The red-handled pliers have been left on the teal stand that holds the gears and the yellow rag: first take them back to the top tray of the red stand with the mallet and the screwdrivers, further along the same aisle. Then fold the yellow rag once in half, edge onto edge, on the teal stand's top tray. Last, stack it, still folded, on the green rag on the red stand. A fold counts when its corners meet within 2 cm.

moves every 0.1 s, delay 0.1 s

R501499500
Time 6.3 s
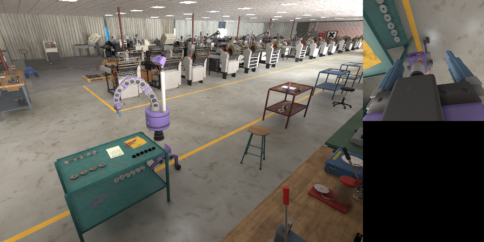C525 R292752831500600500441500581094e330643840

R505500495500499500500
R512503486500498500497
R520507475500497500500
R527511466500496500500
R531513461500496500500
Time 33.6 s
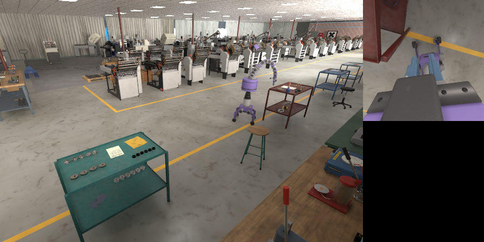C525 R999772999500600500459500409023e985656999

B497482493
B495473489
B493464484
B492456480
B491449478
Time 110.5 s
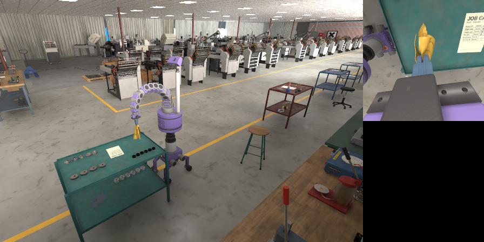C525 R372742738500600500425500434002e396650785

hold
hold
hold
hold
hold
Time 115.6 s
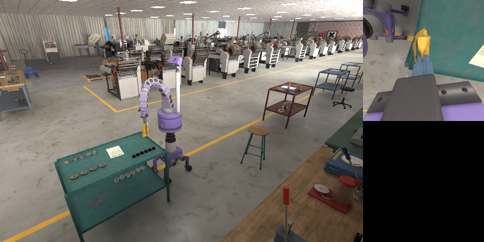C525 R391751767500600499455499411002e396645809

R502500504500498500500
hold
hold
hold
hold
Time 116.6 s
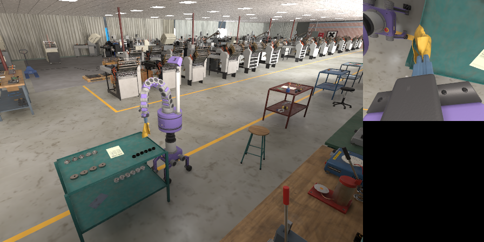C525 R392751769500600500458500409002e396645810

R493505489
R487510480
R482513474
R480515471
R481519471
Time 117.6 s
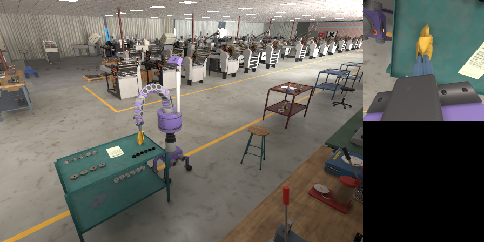C525 R378768746502600501458502409002e391663786

R484526475
R484526476
R483527476
R483528477
R484528478
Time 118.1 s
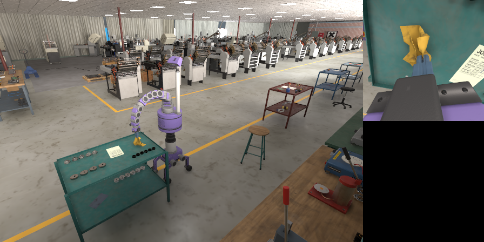C525 R369782732501600501458501409002e394679769

R485527479499500501500
R486524481
R489521484
R491518487
R491517488
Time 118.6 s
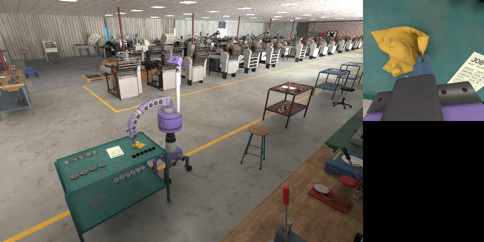C525 R362797721501600501458501409002e395698755

R490517487
R491517488
R493515489
R496511493
R497504496
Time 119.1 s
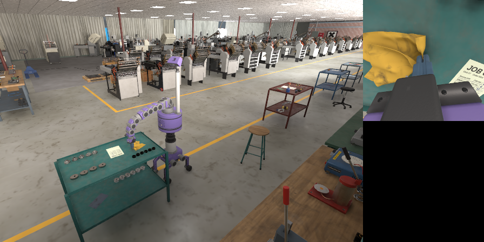C525 R357806714501600501459501409002e393712750

hold
hold
hold
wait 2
R499498501
hold
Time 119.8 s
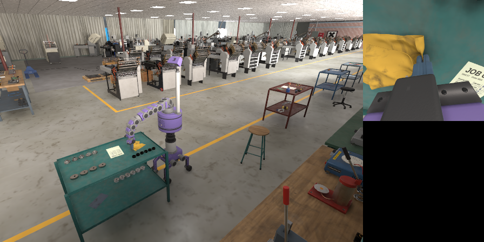C525 R357808713500600500459500409002e393714750

hold
hold
R500498502500500500514
hold
R500498501
hold
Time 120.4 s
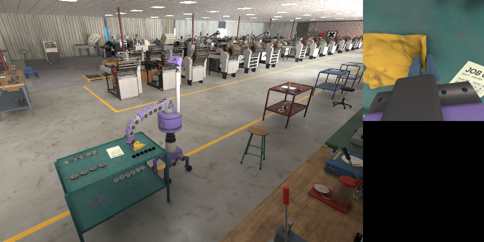C525 R356808713500600500459500409016e393714750

R500494501
R499485499
R498476498500502500500
R499472501500505500500
R501471508500511500500
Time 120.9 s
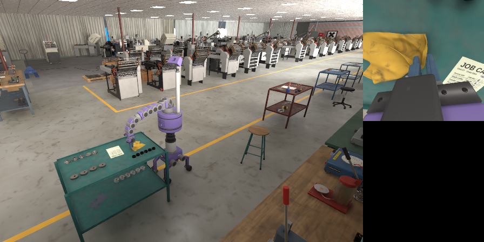C525 R356801712500600500457500410016e393711750

R504472517501520500500e509481509
R505472522501527500500e512481511
R507471525500530500500e514480515
R507472526500530500500
R507472525501529500500
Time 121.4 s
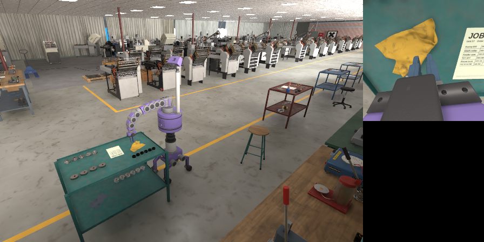C525 R359787722500600499423499436016e398697756

R506473525502529499500e508481516
R505474524501527500500e503476519
R504477522501524500500e499476520
R504482516501518500500e495480514
R502488510501511500500e494485510
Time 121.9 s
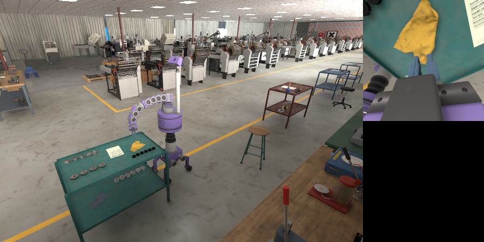C525 R362775734500600500402500479016e401685768

R500493506500505500500
hold
hold
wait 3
R501499503
hold
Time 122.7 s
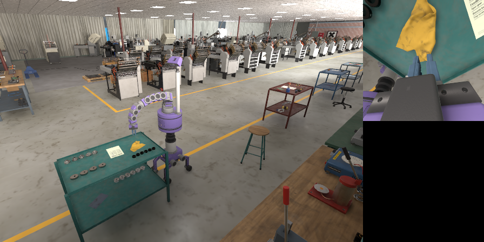C525 R362773735500600500401500486016e400681771

hold
hold
R506508500500503500500e497503497
R512518499500506500500e496505498
R519528498500509500500e495508496
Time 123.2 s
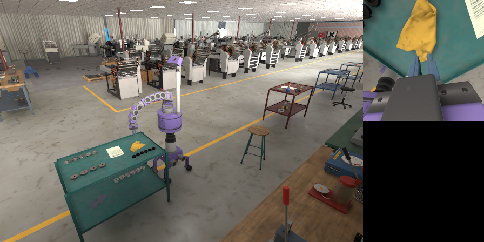C525 R363775735500600500401500487016e400681771

R524534498500512500500e494510493
R525537497499513500500e494513490
R524537498499512499500e495515488
R520533499499510499500e499518487
R514528501499507499500
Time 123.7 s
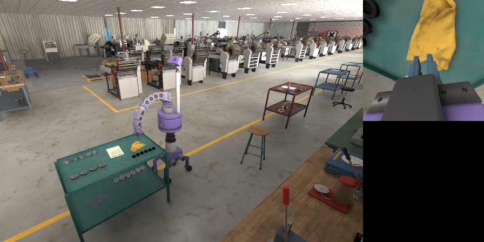C525 R375794733500600501400499507016e398687767

R508524500
R504521501499501500500
R501517500
R500514501
R500508501
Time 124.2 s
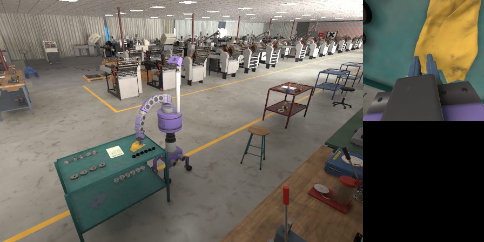C525 R379807732500600501401500513016e399696763

hold
hold
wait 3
R500499502
hold
R500499503
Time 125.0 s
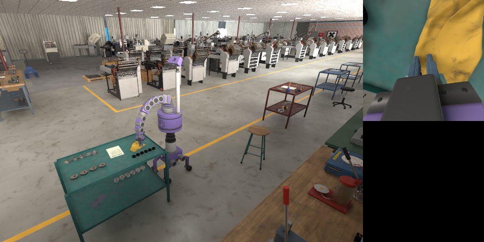C525 R379810732500600500401500513016e399698762

R500499502
hold
R500499501
R501499501500501500484
R502499501
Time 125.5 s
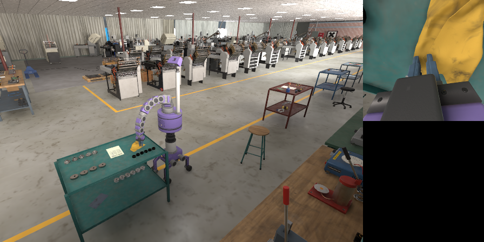C525 R379810733500600500401500513016e399699762

R503498501
R503498501
R503499501
hold
R502499502
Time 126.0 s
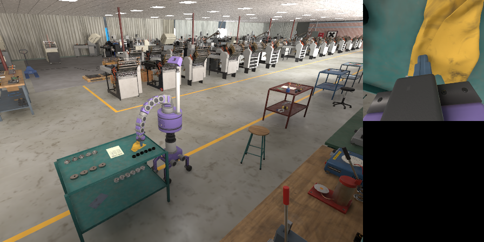C525 R380811732500600500401500514000e400699762

hold
hold
hold
R500497501499499500500
R500496501499499500517
R497497502
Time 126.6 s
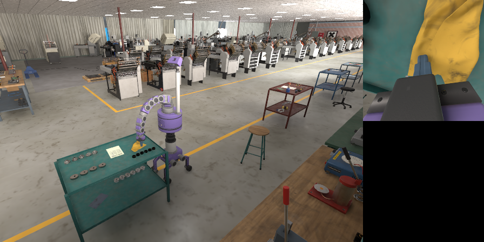C525 R380810732500600500401500513000e400698762

R495498502
R496499502
R499499501
R500499501
hold
hold
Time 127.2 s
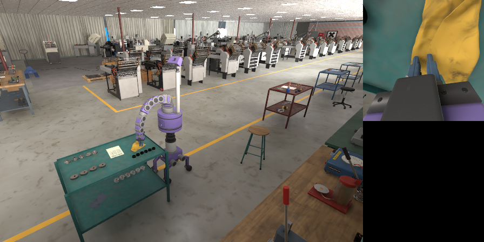C525 R379810732500600500401500513017e399698762

hold
hold
hold
R500498501
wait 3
R502499501
R504499501
R505499501
R503500501
R501501501
hold
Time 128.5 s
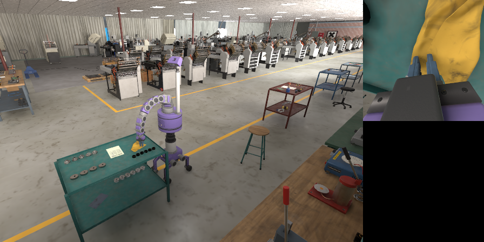C525 R380810732500600500401500513017e399698762

hold
R500500501500500500500
hold
hold
R501499501500499500492
R502499501500499500492
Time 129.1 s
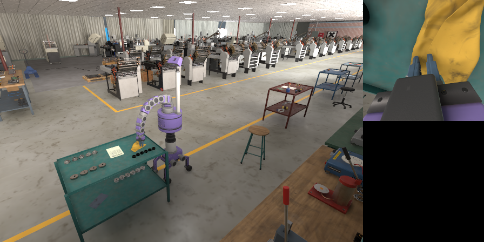C525 R380811732500600500401500513017e400699761

R503500501500500500492
R504499501
R504499501500500499495
R503500501
R502500502
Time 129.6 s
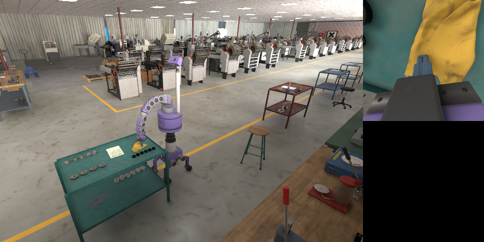C525 R382811732500600501401500513000e400698761

R502500502499500500500
hold
hold
R501498502
R502496502500501500518
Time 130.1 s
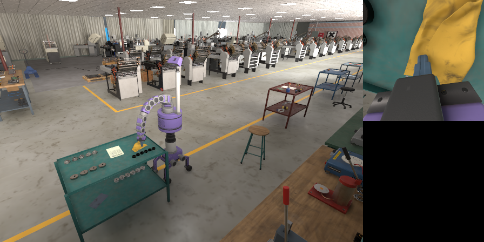C525 R382811732500600500401500513000e400698761

R505496501
R508498500501500501500
R506499501
R503500501500500501500
hold
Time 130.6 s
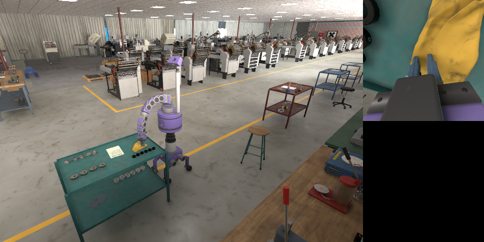C525 R384810731499600501401498513018e402697761

R500499502
hold
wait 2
R500500501
R500501501
R500502502
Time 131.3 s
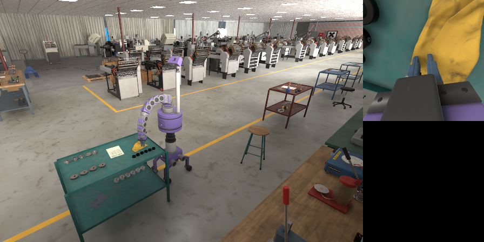C525 R384810731498600501401498514018e402698761

hold
hold
R500501501499500500491
R501501501499500500491
R501501501500499500491
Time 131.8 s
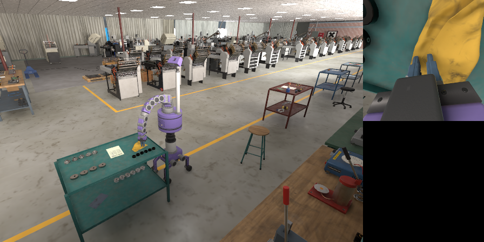C525 R384811731498600500401498514012e402698761

R503501501
R503501501500500499495
R503501502
R503501502
R503501501499500500500
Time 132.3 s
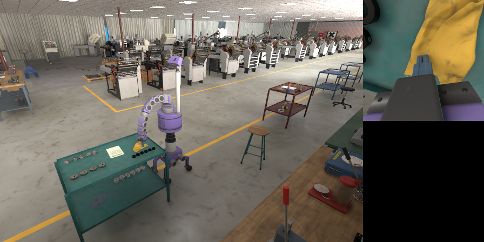C525 R385811731498600501401498513001e403698761

hold
hold
hold
R497493502500504499500
R493484503499508498500
R488479505498508497500
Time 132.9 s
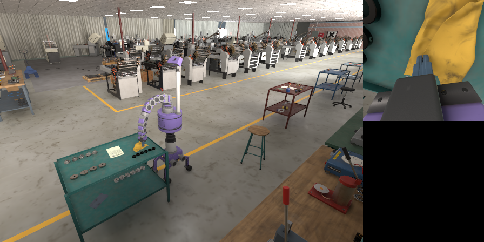C525 R385810731498600501401498515001e403697761

R483477506498507497500
R478478507498504496500
R475481507497501496500
R471485508496500497500
R469488509496500497500
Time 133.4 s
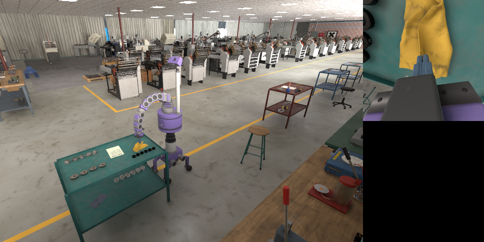C525 R375800734504600496403505525001e394690769

R467492510496500496500
R466496510496500496500
R465497510496500497500
R465497510496500497500
R465500510496501497500
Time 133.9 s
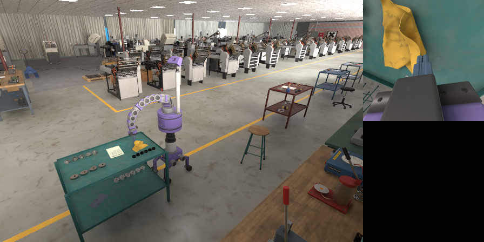C525 R357796739511599489404514524001e382692775

R464503510496501497500
R465507511497500497500
R466508511497500497500
R467508509497500498500
R468508509497501498500
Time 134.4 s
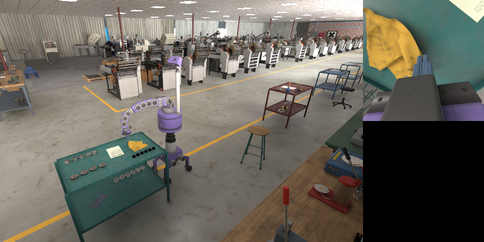C525 R338799743518597483405521523001e370703777

R472510509497501498500
R473511508497500499500
R476511507497500499500
R478511508e477526514
R480508507e478517513
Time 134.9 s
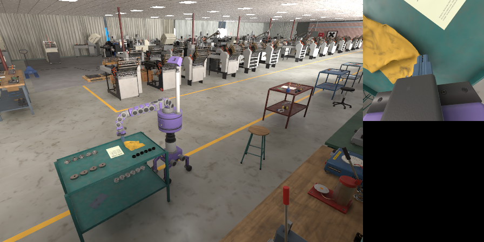C525 R323804747521595479406526521001e358719782

R483507506499501500500e481517513
R484505505e482522514
R487502504e486524513
R495502503499500500500
hold
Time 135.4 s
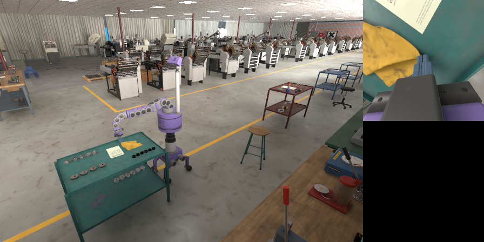C525 R314808749522595478406527522001e349728789

hold
hold
hold
hold
R502498501
hold
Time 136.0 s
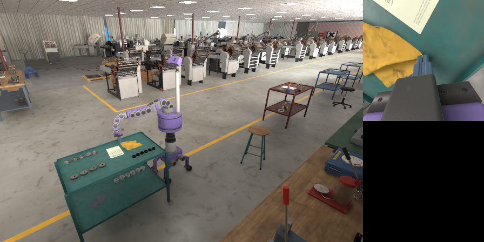C525 R313809749522595477406527522001e348729790

R502498501
hold
hold
R501498501500500500513
hold
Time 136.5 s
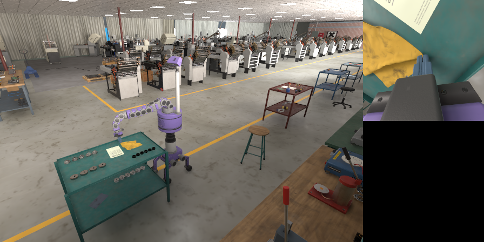C525 R313809749522595477406527522001e349728789

hold
hold
R500493502
R497483505e493485504
R498476505501502501500e496471500
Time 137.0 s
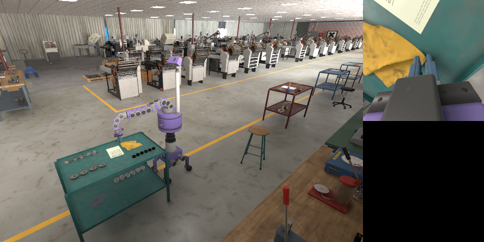C525 R313808750522595477406527522013e348728790

R505473504503507501500
R512473500504511501505
R520474497505515501500
R525476496507518502500e528463484
R530476494508520502504
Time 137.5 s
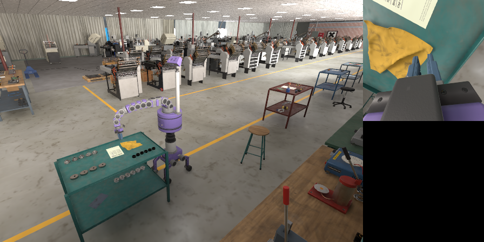C525 R317796750517596478410524537018e352705787

R534474493508522502500
R536470493508524501503
R539468493509527501500
R540468493510528502503
R539469494510527502500
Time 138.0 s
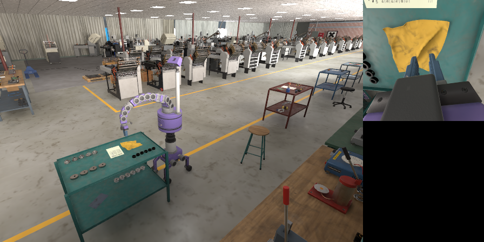C525 R335782746505599487434513574025e368682783

R535472495509525501500
R526479496507519501500
R517487499505513500500
R508493500
hold
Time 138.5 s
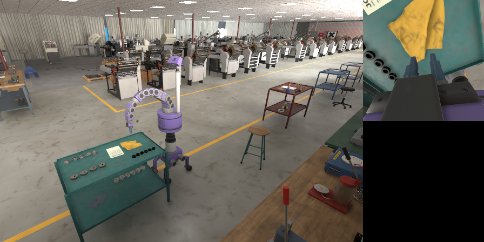C525 R351770743499600500467500594028e381667778

hold
R501498502
hold
hold
R499499502
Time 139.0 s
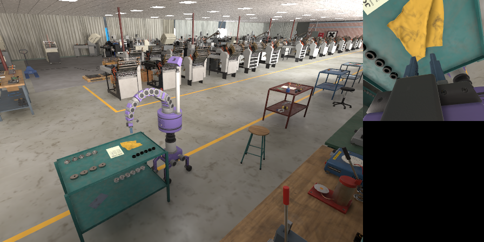C525 R352769743500600500468500595028e381667777

hold
hold
hold
R499508501500503500504
R498520500500505500508
R497533498500507500500
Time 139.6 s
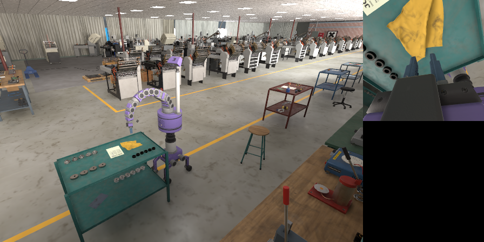C525 R352771743500600500470500595031e381668777

R497541498499509500505
R496545497499510500500
R495544497499509501500
R497539498499507501500
R498531500499505501500
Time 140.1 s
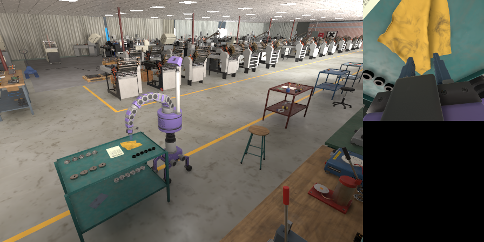C525 R350793741501600501484499599041e378686771

R499526501499503501500
R499523500499501501503
R500519500
R501515501
R500507502
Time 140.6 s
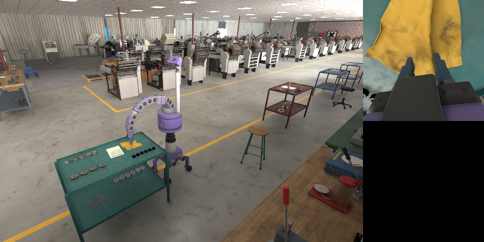C525 R349808741500600500489500599044e377698767

hold
hold
hold
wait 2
R500499500
R500500500
